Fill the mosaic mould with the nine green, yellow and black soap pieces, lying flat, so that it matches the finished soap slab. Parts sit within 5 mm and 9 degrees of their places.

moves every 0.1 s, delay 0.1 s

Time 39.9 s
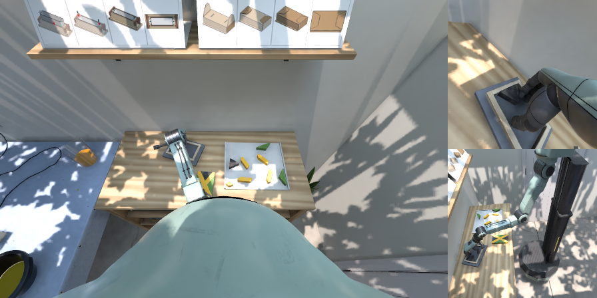C555 R439713398500600499481501598047t518518649i527586652m505583650r487550569e483657291 E500556

hold
R501498500
R502493501
R503488501
R503484501
R507483500
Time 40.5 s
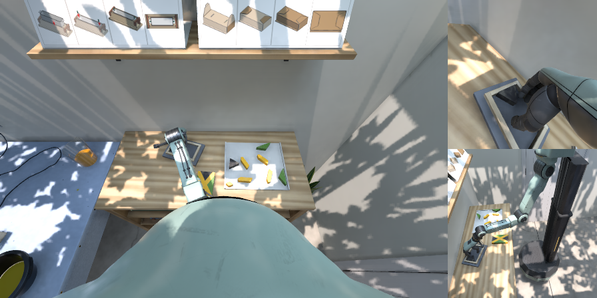C555 R440709398500600499481501598047t518518649i527586652m505583650r487550569e483657291 E500556

R522486499
R537491498499498500500
R544493498
R546493499500498500500
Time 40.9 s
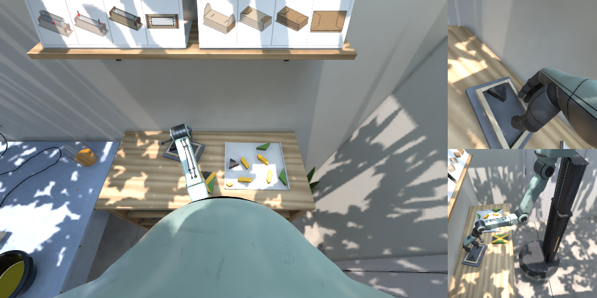C555 R451703398500600499480501598047t518518649i527586652m505583650r487550569e489659289 E500556

R545494498500497500500
R544494499
R544498500500498500500
R544501500500497500500
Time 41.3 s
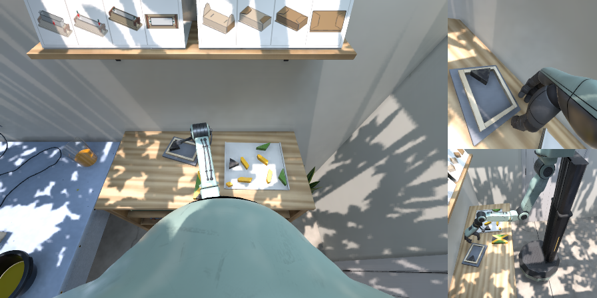C555 R471701397499600499476501597047t518518649i527586652m505583650r487550569e497661286 E500556

R545501501
R546502501499498499500
R545502501499498499500
R545502501500498500500
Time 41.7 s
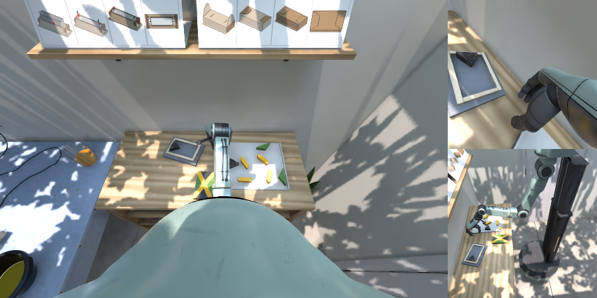C555 R491702397500600499472501596047t518518649i527586652m505583650r487550569e503661286 E500556

R545501502500498500500
R546501502500498499500
R546501501500498499500
R545501500500497500500
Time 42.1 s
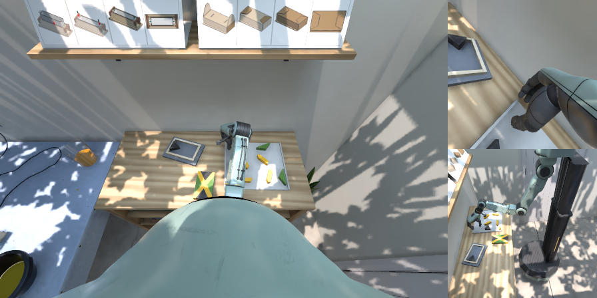C555 R511702398500600499469501595047t518518649i527586652m505583650r487550569e510659288 E500556

R545501501
R545501502500498500500
R545501501500498499500
R545501501500498499500
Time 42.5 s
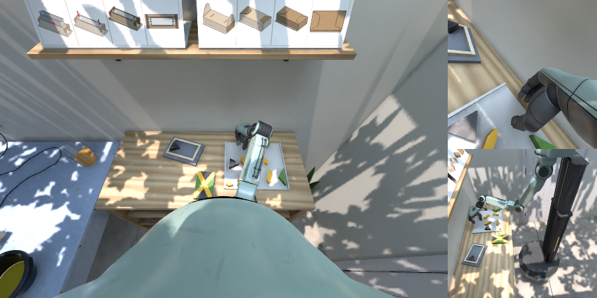C555 R532703398499600499466501594047t518518649i527586652m505583650r487550569e519656293 E500556

R545501502500498500500
R544501502500498500500
R538505502
R530509503500499499500
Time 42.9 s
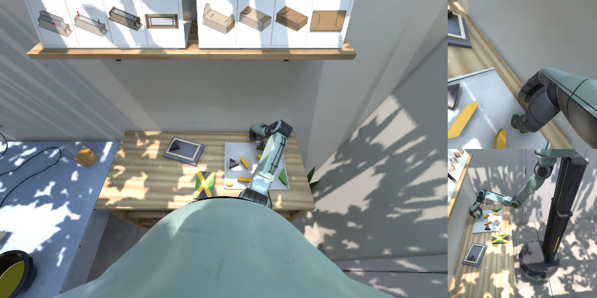C555 R551703399499600499463501593047t518518649i527586652m505583650r487550569e528651298 E500556

R522511503
R517510503
R513507501
R510504501
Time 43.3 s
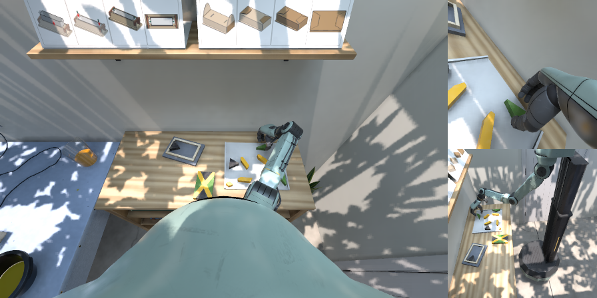C555 R561708400500600499462501592047t518518649i527586652m505583650r487550569e534647301 E500556

hold
hold
R499500500
hold
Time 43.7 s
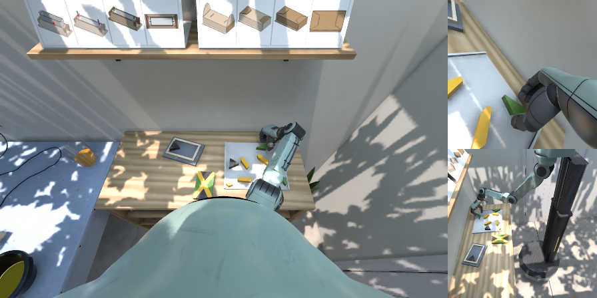C555 R562709400500600499462501592047t518518649i527586652m505583650r487550569e534646301 E500556

Rt501506500i504502498m503505500r500498510
R500501500t501503500i504505498m503509500
R500503500i503505498r500499509
R500505500m501504500
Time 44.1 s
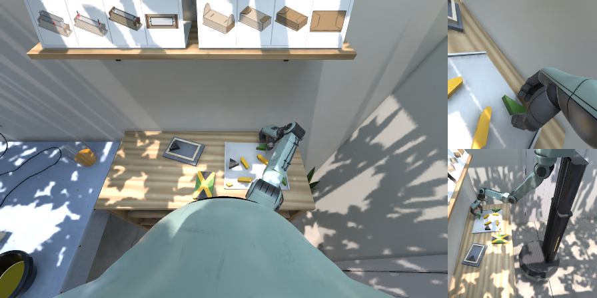C555 R562709400500600499462501592048t519521649i531589650m508589650r487548578e534646301 E500556

R500505501
R500506501
R500506500
R500506500
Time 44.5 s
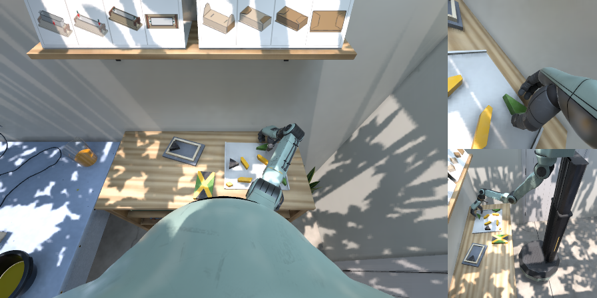C555 R562712401500600499462501592051t519521649i531591650m508591650r487549580e534646302 E500556

R500506500
R500506500
R501505500
R501503500
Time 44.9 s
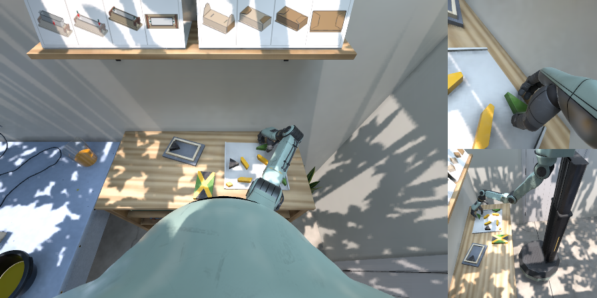C555 R562715401500600499462501592051t519521649i531591650m508591650r487549580e535646302 E500556

R500502500
hold
hold
hold
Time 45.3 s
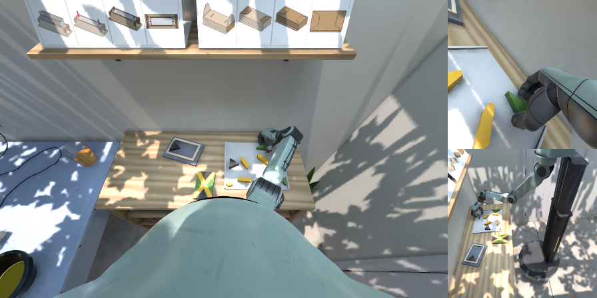C555 R563715401500600499462501592051t519521649i531591650m508591650r487549580e535646302 E500556

Rt500504500i500497500m500496500
Rt500506500i500495500m500495500
Rm500495500
Rt500504500i500496500m500495500
Rt500504500i500496500m500495500
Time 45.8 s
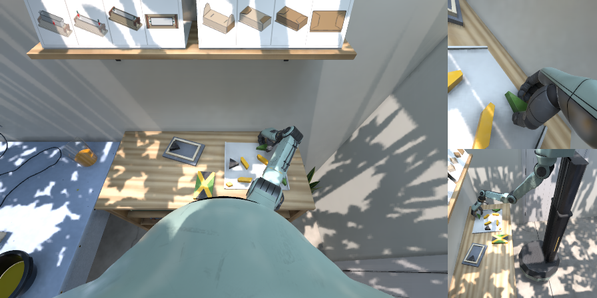C555 R563716401500600499462501592040t519527649i531586650m508585650r487549580e535646302 E500556

Ri500496500m500495500
Rt500504500i500496500m500495500
Rt500504500i500496500m500495500
Rt500504500i500496500m500495500
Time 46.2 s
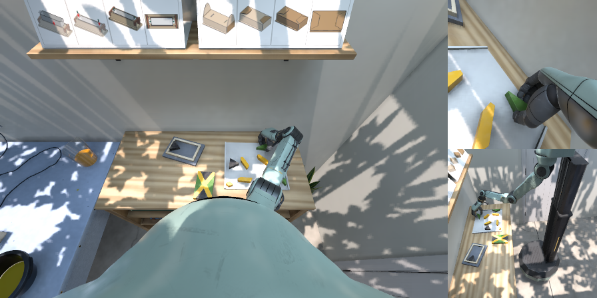C555 R563716401500600499462501592030t520531649i531581650m508580650r487549580e535646302 E500556

Rt500499500i500496500m500499500
Ri500496500
Rt500504499i499500500m500497499
Rt501510498i499499499m500495498r500500497
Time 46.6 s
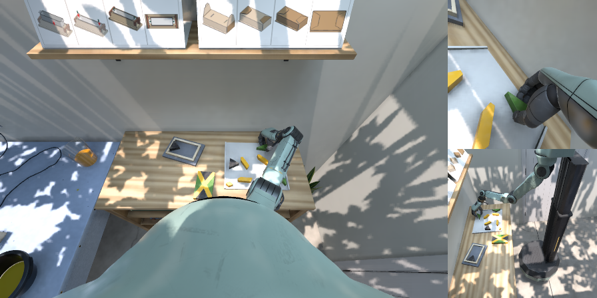C555 R563715401500600499462501592029t519530649i531578650m508578650r487549580e535646302 E500556

Rr500500496
Rt500508499m500496499
Rt500507499r500500497
Rr500500497
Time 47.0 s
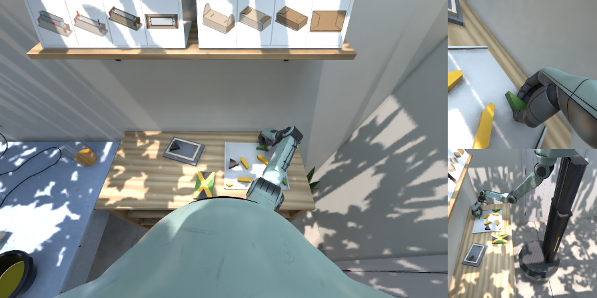C555 R563715401500600499462501592027t520532649i530579649m509578650r487549576e535646302 E500556

Rr500500497
Rr500500497
Rr500501497
hold
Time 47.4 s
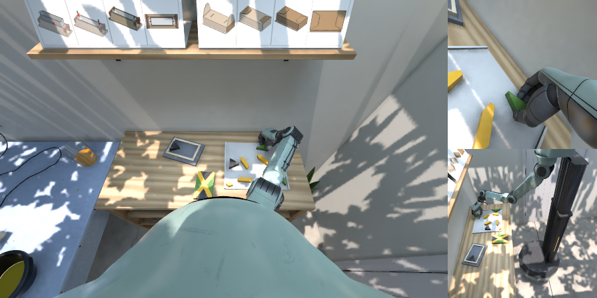C555 R563715401500600499462501592027t520532649i530579649m509578650r487549572e535646302 E500556

hold
Rr500501498
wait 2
R500498500
R500496500
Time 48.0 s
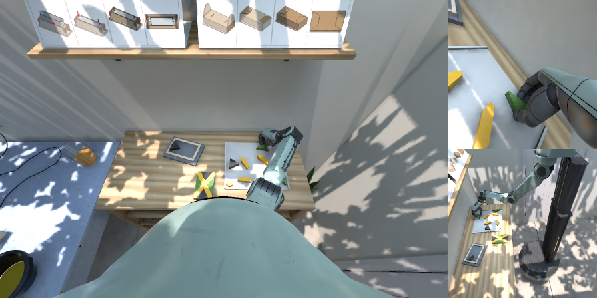C555 R563715401500600499462501592027t520532649i530579649m509578650r487551569e535646302 E500556

R500494500
R499492500
R495488500500501500500
R490484499500502500500
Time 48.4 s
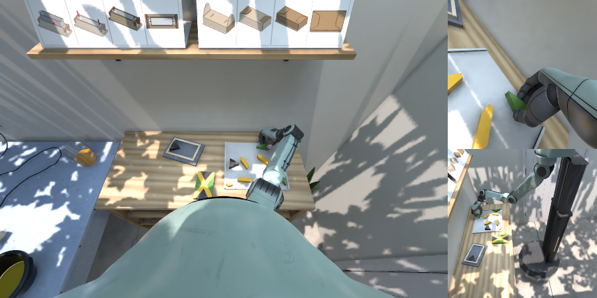C555 R562711401500600499463501593027t520532649i530579649m509578650r487551569e534647301 E500556

R485482499
R482482499499502500500
R472488500499505500500
R461495502500507501500
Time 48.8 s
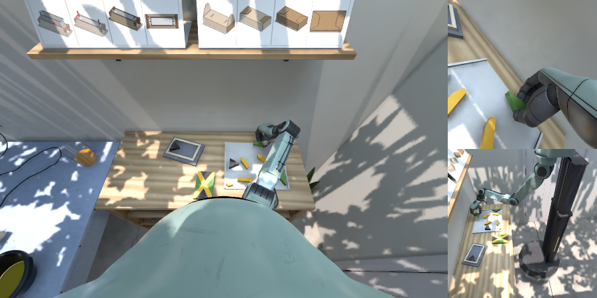C555 R553704400500600498467502594027t520532649i530579649m509578650r487551569e528651298 E500556

R456498502500508501500
R455499502500508500500
R455500502500508500500t499506499i500498500m499495498
R455500502500508500500
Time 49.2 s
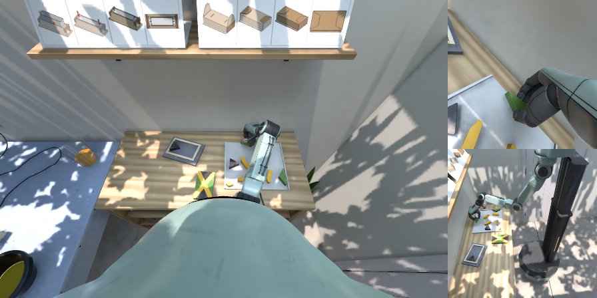C555 R533704401500600499479501598027t520532649i530579650m508578650r487551569e517656293 E500556

R455500502500507500500
R455500502500507500500
R455499501500508500500
R455499500500508500500
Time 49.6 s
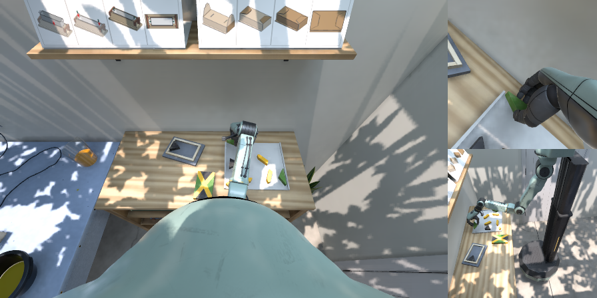C555 R513704402500600498491502600027t519532649i530579650m508578650r487551569e508659289 E500556

R455499501500507501500
R456498502501507501500
R456499502501508500500
R455500502500508500500
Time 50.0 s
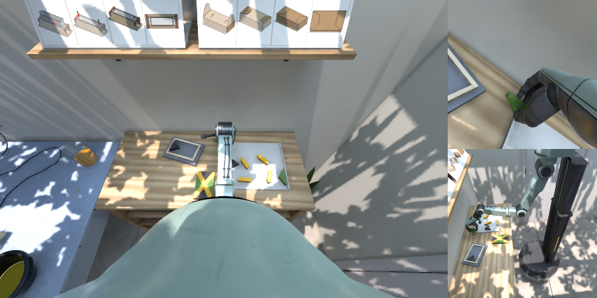C555 R493703403499600499503501600027t519532649i530579650m508578650r487551569e500660288 E500556

R455500502500508500500
R456499503500508500500
R455498502500508500500
R455499501500507500500
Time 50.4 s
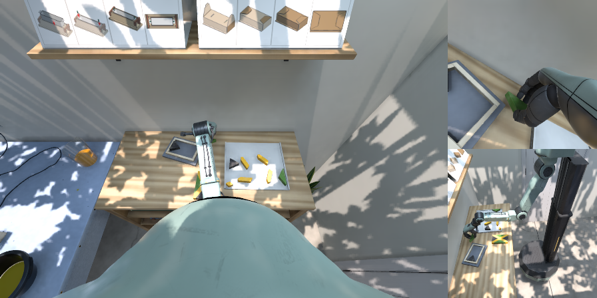C555 R473703404499600499516501599027t519532649i530579650m508578650r487551569e492658291 E500556

R457500501500507500500
R459500502500507501500
R465503501500506501500
R472506500500504500500
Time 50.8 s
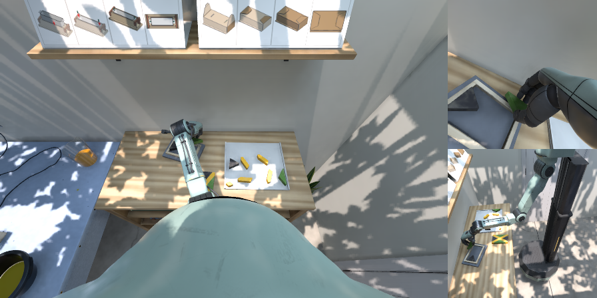C555 R456704405499600499526501596027t519532649i530579650m508578650r487551569e483655295 E500556

R475508499500503500500
R477508499500502500500
R484507500500501500500
R493506500
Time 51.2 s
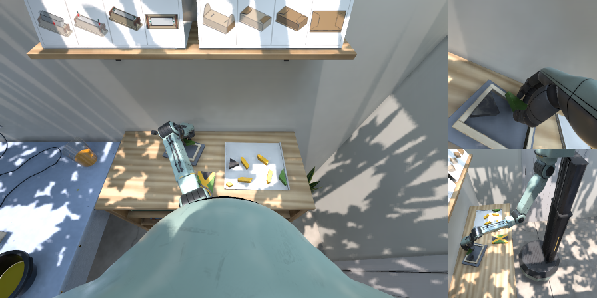C555 R446707405499600499530501595027t519532649i530579650m508578650r487551569e478652297 E500556

R498506499
R500504499
hold
R500500500
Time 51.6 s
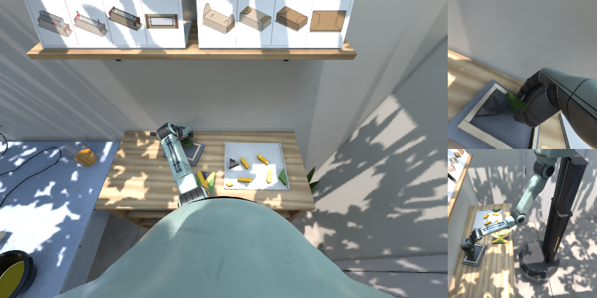C555 R445709404499600499530501596027t519532649i530579650m508578650r487551569e478652297 E500556

hold
hold
R500501500
R500502500
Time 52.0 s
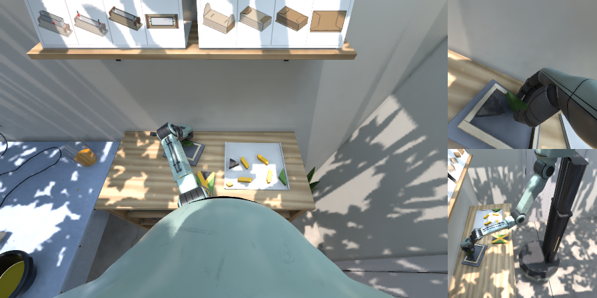C555 R445709404499600499530501595027t519532649i530579650m508578650r487551569e478652297 E500556

R500503500500499500500
R499503501
R500504501
R500504500
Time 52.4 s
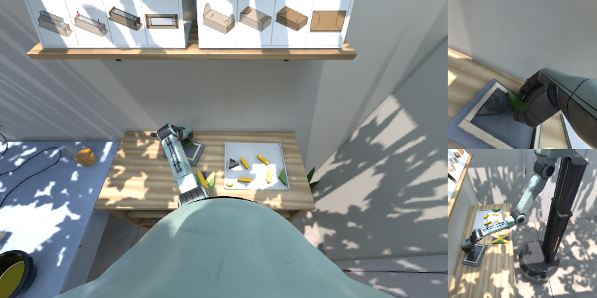C555 R445711405499600499529501596027t519532649i530579650m508578650r487551569e478652297 E500556

R500504500
R500502501
hold
R501499501
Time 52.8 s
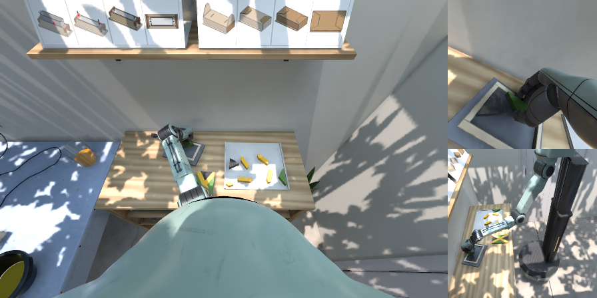C555 R445712405499600499529501596027t519532649i530579650m508578650r487551569e478652298 E500556

R501500501
R500500501
hold
R500499501
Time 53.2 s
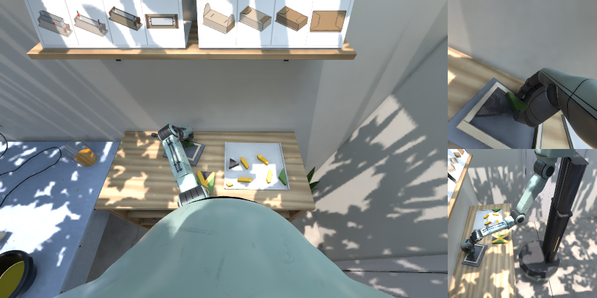C555 R445712405499600499529501596027t519532649i530579650m508578650r487551569e478652298 E500556

hold
hold
R500500501t499507498m500497499
hold
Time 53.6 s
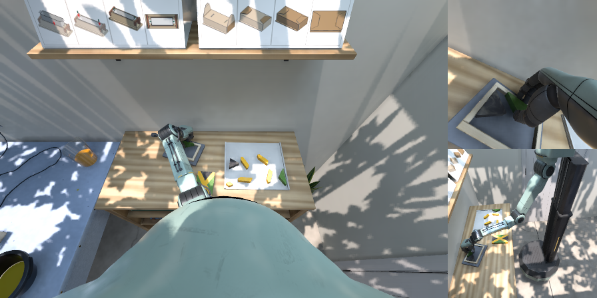C555 R445712405499600499529501596027t519531649i530579650m508577650r487551569e478651298 E500556

R501500501
hold
R501501501
Rt500507499
